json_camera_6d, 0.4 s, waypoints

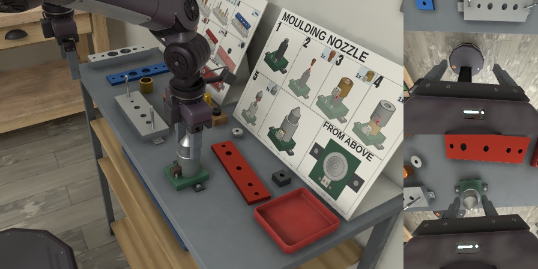R -29 21 835, -2 79 62, 50 54 -68, 52. L -319 -173 962, -1 80 60, 43 55 -71, 110. Base. Camera 611, 1 -80 -60
{"right": {"position": [-0.029, 0.021, 0.835], "rotation": [0.865, -0.299, 0.402, 0.501, 0.541, -0.675], "gripper": 0.052}, "left": {"position": [-0.319, -0.173, 0.962], "rotation": [0.901, -0.254, 0.352, 0.434, 0.549, -0.714], "gripper": 0.110}, "base": [0.000, 0.000, 0.000]}

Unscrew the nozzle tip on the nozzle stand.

{"right": {"position": [-0.029, 0.020, 0.836], "rotation": [0.864, -0.300, 0.404, 0.503, 0.541, -0.674], "gripper": 0.046}, "left": {"position": [-0.319, -0.173, 0.962], "rotation": [0.901, -0.255, 0.352, 0.434, 0.548, -0.715], "gripper": 0.110}, "base": [0.000, 0.000, 0.000]}
